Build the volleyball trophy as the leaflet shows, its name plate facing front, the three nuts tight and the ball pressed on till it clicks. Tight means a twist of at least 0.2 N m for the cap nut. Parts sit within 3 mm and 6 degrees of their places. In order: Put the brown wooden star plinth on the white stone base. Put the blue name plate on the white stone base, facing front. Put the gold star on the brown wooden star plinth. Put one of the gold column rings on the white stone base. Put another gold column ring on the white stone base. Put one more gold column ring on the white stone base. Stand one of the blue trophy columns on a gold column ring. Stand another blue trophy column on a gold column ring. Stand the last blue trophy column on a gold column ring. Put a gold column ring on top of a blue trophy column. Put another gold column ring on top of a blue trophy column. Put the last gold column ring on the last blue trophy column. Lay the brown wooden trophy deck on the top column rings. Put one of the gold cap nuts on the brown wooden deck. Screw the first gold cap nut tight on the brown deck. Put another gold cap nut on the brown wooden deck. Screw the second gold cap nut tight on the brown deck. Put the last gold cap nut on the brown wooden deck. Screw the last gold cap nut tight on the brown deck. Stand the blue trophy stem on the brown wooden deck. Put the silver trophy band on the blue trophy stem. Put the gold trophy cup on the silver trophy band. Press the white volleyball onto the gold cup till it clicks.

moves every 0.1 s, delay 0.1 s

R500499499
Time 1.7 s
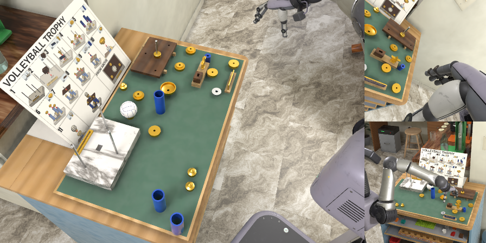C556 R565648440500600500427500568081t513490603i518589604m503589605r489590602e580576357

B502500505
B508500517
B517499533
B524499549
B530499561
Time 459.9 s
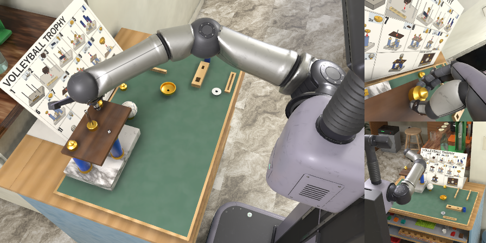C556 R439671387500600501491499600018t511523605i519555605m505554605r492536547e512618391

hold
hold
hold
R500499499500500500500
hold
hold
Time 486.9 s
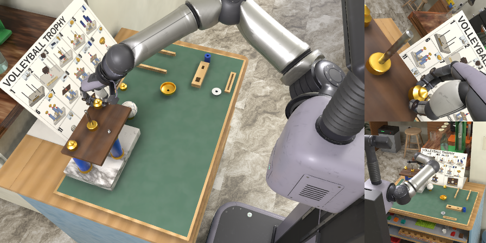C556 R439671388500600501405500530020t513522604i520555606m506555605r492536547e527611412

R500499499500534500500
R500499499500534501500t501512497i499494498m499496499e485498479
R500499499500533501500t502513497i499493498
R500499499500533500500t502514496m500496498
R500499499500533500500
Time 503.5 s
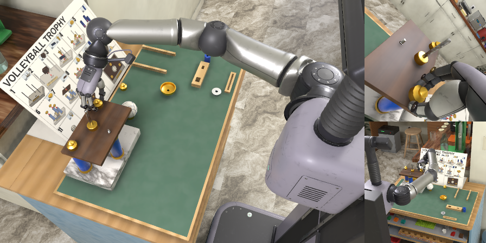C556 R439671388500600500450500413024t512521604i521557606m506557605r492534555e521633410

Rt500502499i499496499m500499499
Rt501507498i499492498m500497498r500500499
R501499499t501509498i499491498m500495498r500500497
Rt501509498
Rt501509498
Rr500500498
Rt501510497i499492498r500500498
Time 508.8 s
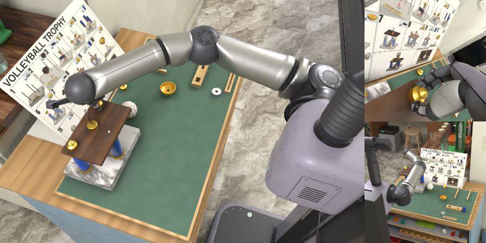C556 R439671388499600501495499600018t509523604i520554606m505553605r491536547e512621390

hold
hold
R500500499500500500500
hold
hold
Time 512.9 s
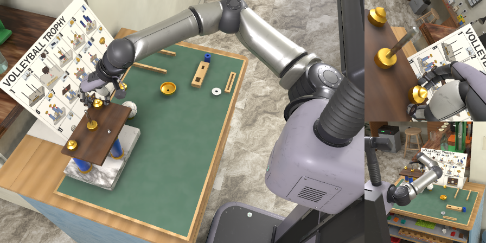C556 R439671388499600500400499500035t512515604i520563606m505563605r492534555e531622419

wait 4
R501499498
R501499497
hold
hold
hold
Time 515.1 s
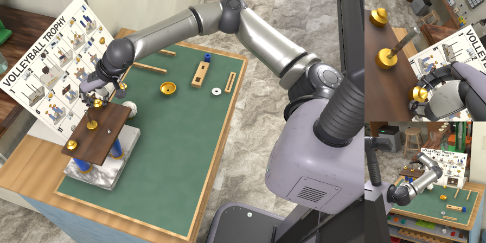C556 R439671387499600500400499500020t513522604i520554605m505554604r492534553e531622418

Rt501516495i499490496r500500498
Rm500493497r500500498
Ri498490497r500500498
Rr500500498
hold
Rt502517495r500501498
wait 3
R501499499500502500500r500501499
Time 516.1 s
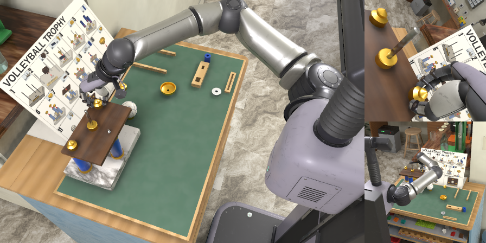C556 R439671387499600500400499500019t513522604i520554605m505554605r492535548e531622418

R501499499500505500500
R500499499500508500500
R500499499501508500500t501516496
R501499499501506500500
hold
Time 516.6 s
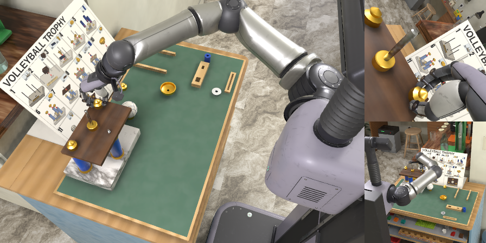C556 R439671387499600500400499509019t512522604i520553605m505554605r492536547e530621418

R501499499500501500500
hold
hold
R501499500500503500500
R501499500500506500500
R501499500500508500500
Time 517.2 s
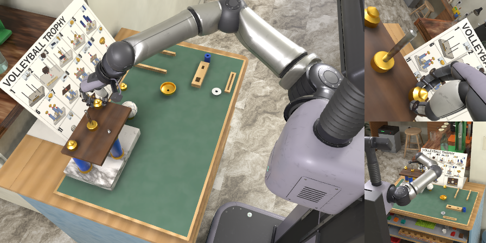C556 R439671387500600500401500512019t511522604i520553605m506554605r492536547e530620417

R501500500500508500500t504519494i499490496m499492497e498501498
R501499500500506500500t505521493i498489496m499491497
Rt506524491i498488495m499490496
R501499500
Rt506523492
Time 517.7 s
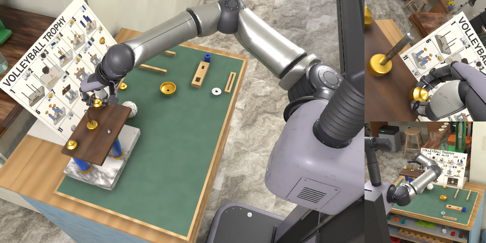C556 R439671387500600500402500520018t510523604i520552605m505554605r492536547e529620417

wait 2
R501499500501503500500
R501499500501506500500
R501499500500508500500
R501499500500509500500t508523492
hold
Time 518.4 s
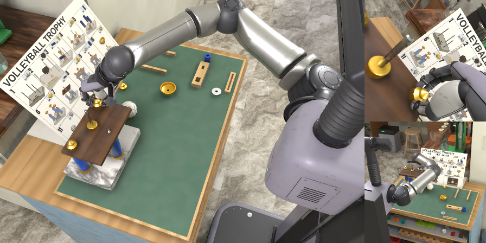C556 R439671387499600500404499527018t510523604i520552605m505554605r492536547e529620416

hold
hold
hold
R501499500500504500500
R501499500500507500500
R501499500500509500500
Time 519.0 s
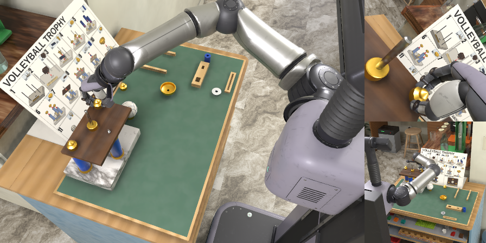C556 R439671387499600500405499531018t511523604i520552605m505554605r492536547e528619415

R501499500500508500500
R501499500500506500500
hold
hold
Rt508523491i497488496
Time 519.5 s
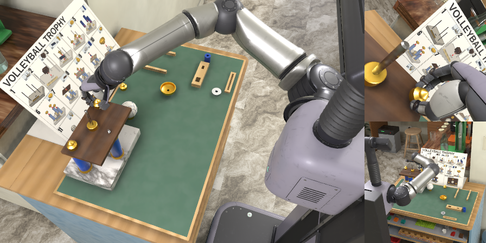C556 R439671387499600500408499540018t511523604i520552605m505554605r492536547e527618414

hold
hold
R501499500500503500500
R501499500500506500500
R501499500500508500500
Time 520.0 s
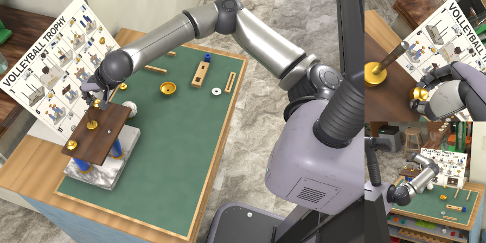C556 R439671387499600500409499541018t513523604i519553605m505554605r492536547e527618413

R501498500500509500500
hold
hold
hold
hold
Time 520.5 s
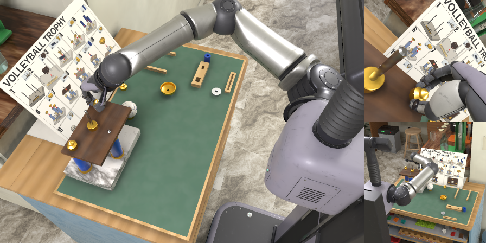C556 R439671387499600500413499549018t513523604i519553605m505554605r492536547e526618412

R501499500500504499500e497503498
R500499500500507499500
R500499500500509500500
R501499500500508500500
R501499500500506500500
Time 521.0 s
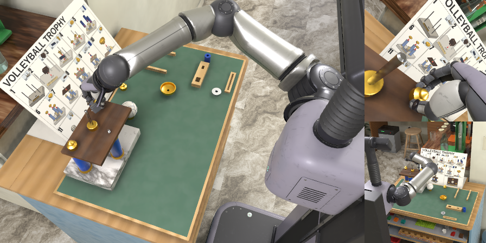C556 R438671387499600500416499555018t513523604i519552605m505554605r492536547e525618411

hold
hold
hold
R501499500500504500500
R501499500500506500500
R501499500500508500500t505523491
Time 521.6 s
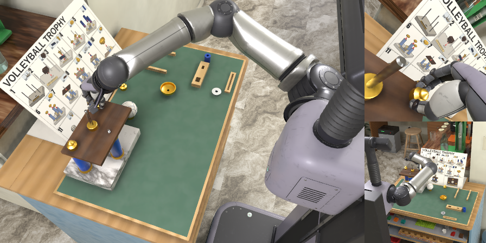C556 R438671387500600500419499558018t513523604i519552605m505554605r492536547e524618410

R501499500500509500500
hold
hold
hold
hold
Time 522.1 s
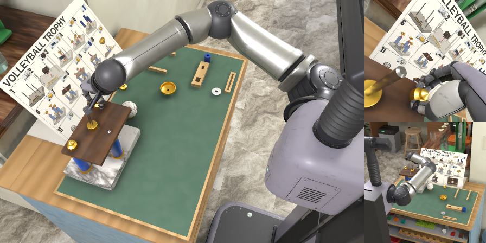C556 R438671387499600500425499566018t512523604i519552605m505554605r492536547e523617408

R502499500500504500500
R502499500500507500500
R502499500500509499500
R502499501500508499500
R502499500500506499500
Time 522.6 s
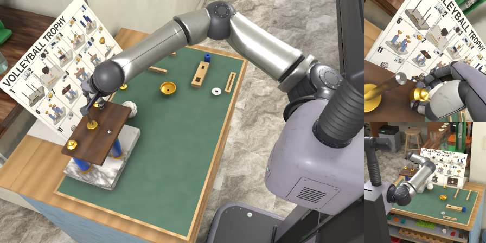C556 R438671387500600501430499572018t512523604i519552605m505554605r492536547e522617407

hold
hold
R502499501500501500500
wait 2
R502498500500503500500
R502498500500506500500
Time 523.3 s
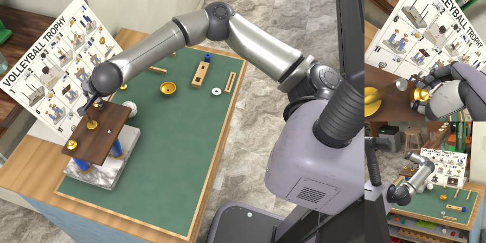C556 R438671387499600501432499574018t511523604i519552605m505554605r492536547e521617406

R502499500500509500500
R502499500500509500500e496503495
hold
hold
hold
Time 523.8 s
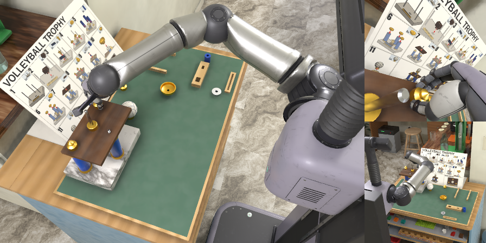C556 R438671387499600501440499580018t511523604i519552605m505554605r492536547e520618404

R502499500499504499500
R502499500499507499500
R502499500500509500500
R502499500500509500500
hold
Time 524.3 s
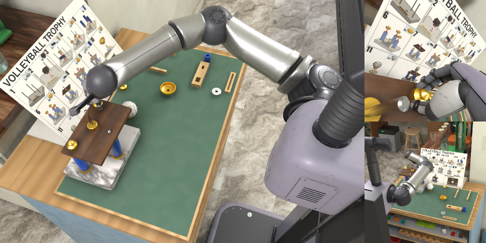C556 R438671387499600501446499584018t511523604i519552605m505555605r492536547e519618402

hold
Rt508523491
hold
hold
R503498500500504500500
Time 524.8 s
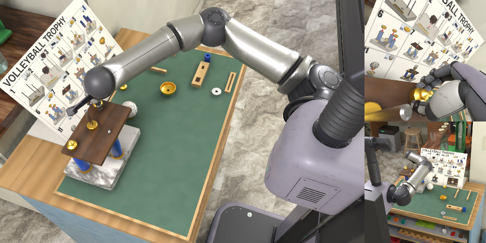C556 R438671387499600501449499586018t511523604i519552605m505554605r492536547e518618402

R503498500500507500500
R503498500500509500500
R503498499500509499500
hold
hold
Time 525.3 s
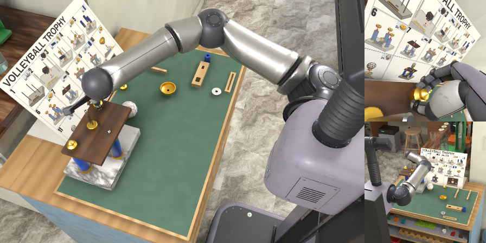C556 R438671387500600501457499590018t512523604i519552605m505555605r492536547e517618399

hold
R503499500499504500500
R503499500499507500500
R503498500500509500500
R503498499500509500500
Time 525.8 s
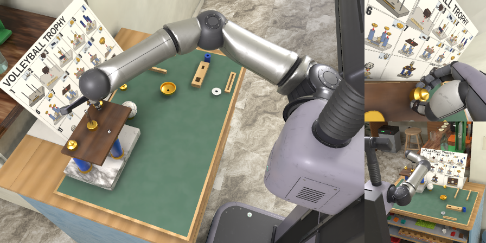C556 R438671387499600501462499592018t512523604i519552605m505555605r492536547e516618398

hold
hold
hold
R503499500500504499500
R503499500500507499500
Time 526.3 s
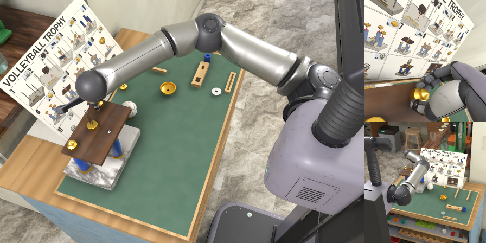C556 R438671387499600501468499595018t513523604i519552605m505555605r492536547e515618397

R503499500500509500500
R503499500499509500500e496506494
hold
R503499500499504500500
hold
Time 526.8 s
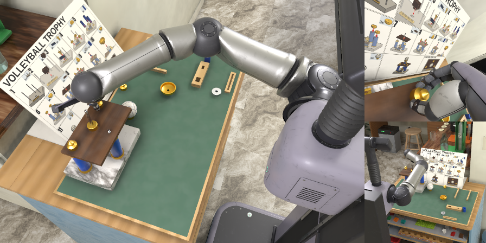C556 R438671387500600501477499597018t512523604i519552605m505555605r492536547e514619394

hold
hold
R503499499500504499500
R503499499500506499500
R503499499500509500500
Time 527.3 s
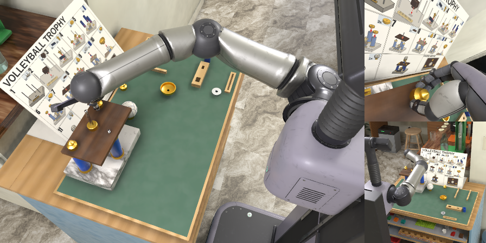C556 R438671387500600501480499598018t512523604i519552605m505555605r492536547e514620394

R503499500500509500500
hold
hold
hold
hold
hold
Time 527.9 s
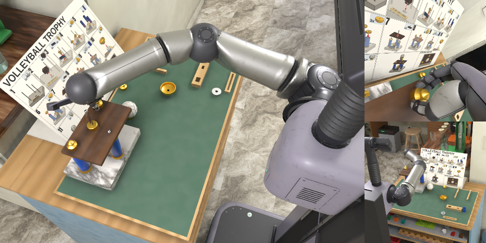C556 R438671387500600501488499599018t512523604i519552605m505555605r492536547e512620391

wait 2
R503499499499503500500
R503499499499505500500
R503499499499506500500
R503499499500506499500t508522492i498488495
R503499499500505499500
hold
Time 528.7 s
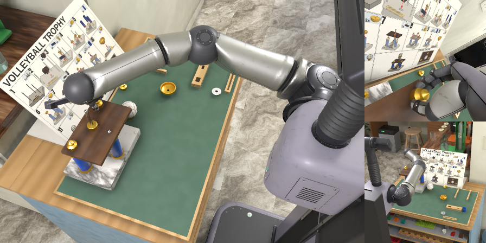C556 R438671387500600501495499600018t511523604i520551605m505555605r492536547e512621389

hold
hold
R503499499500503500500
R503499499500504500500
R503499499500506500500
R503499499499506500500t509523492
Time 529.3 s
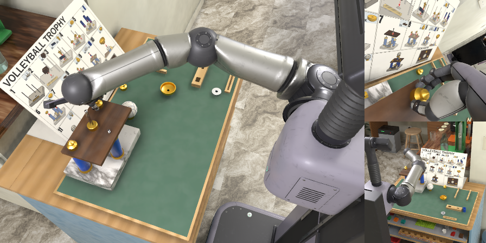C556 R438671387500600501497499600018t511523604i520552605m505555605r492536547e511621388

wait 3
R502499499500500500500
hold
Rt511523491i497487495m500488495
hold
R501499499500500500500
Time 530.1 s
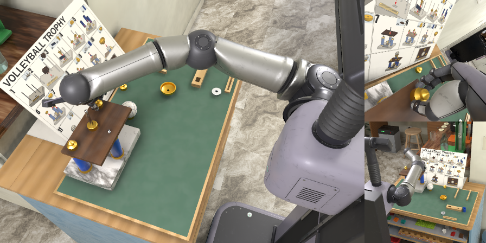C556 R438671387500600501501499600018t511523604i520551605m505555605r492536547e511622387

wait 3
Rt510522492i498488496m500489496
Rt505511497i499494498m500494498
Rt500499500i500501500m500500501
Rt500498500i499502500m500502500
Rt500498500i499503500m500503500
Rt501497500i500504500m500504499
Rt501492500i500510500m500508500r500499502
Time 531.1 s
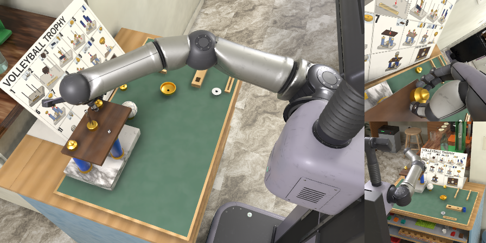C556 R438671387500600501501499600024t511520604i520555605m505559605r492536547e511622387

Rt501492500i500513500m500508500r500499504
Ri500509500r500499504
Rr500499505
Rm501501500r500499504
Rt501500501r500499504
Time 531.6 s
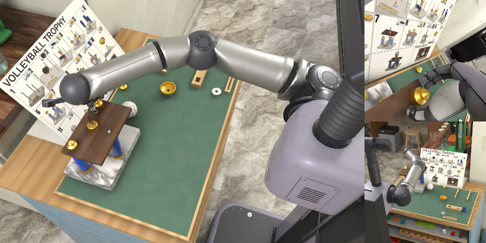C556 R438671387500600501501499600042t512512604i520567605m505567605r492534553e511622387

hold
hold
R502495500500501500500
R502490499
R502482500500502500500
R501477501500501500500
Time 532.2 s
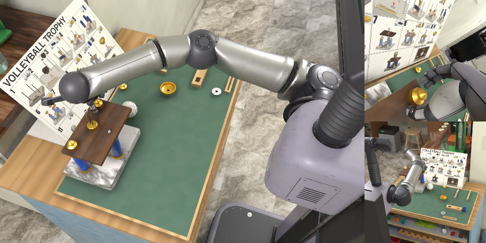C556 R439669387500600501502499600042t513512605i520567605m506567605r492533556e511621386

R503477511
R505481523500501500500
R508489538
R509497547500502500500e511499529
R510502551
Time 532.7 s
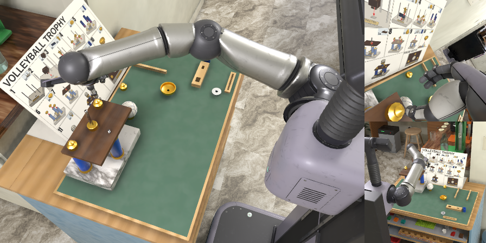C556 R440662399500600501504499600042t513512605i520567605m506567605r492533556e514617393

R510504552500502500500
R509504552500502500500
R509504552
R509509551500502500500e511508521
R509516547
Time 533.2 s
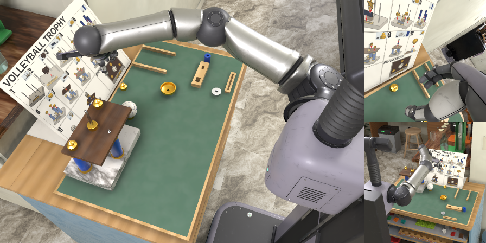C556 R444664422500600500507500600042t513512605i520567605m506567605r492533556e519618403

R507529536
R504540524
R502548514
R501550510e498527503
R501548507
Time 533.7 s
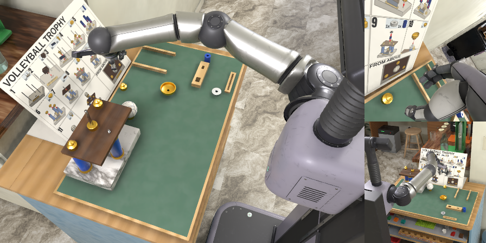C556 R446682434500600500508500600042t513512605i520567605m506567605r492533556e520627408

R502544506
R502536504
R501528504
R501519503
R500513502
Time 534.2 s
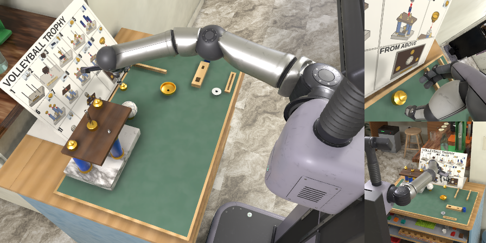C556 R446697436500600500508500600042t513512605i520567605m506567605r492533556e519635406

hold
hold
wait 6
Rt500499500i499501501m500499500
Rt500494500i498507501m499492497
Rt500486501i496514501m499478484
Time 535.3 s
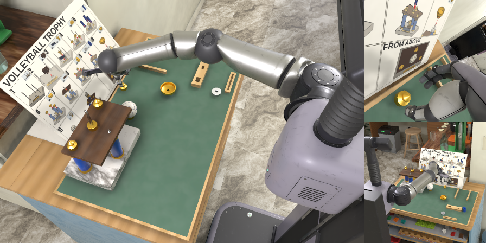C556 R446699437500600500508500600043t513511605i519569606m505565605r492533556e518636406

Rt500481499i495518499m499473468
Rt500483498i495515498m500480464
Ri498508498m500491475
Ri498503499m501498488
Rm501500495
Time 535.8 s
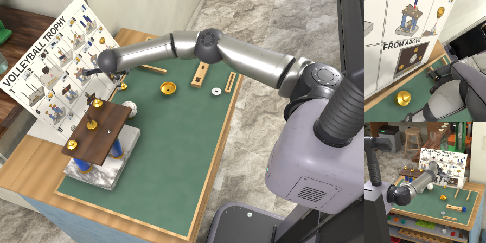C556 R446699437500600500508500600059t512490603i514588604m505537565r492533556e518636406

hold
R500499499t500508501i499492501m500500499
R500501499t500516501i499488501
R500505498i500488501
R500509499t500511500i500488500
R500512499t500504500i500497500
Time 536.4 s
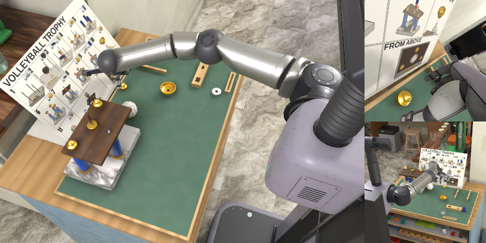C556 R446700437500600500508500600042t513503605i513577605m505537562r492533556e518637406

R500514499t500508500i500492500m500500499r500500499
R500514499t500504500i500497500m500499500r500501500
R500514498t500503500i500495500m500499500
R501512499t500501500i500497500m500500501
R501508499t501511499i501488499m500500498r500500499
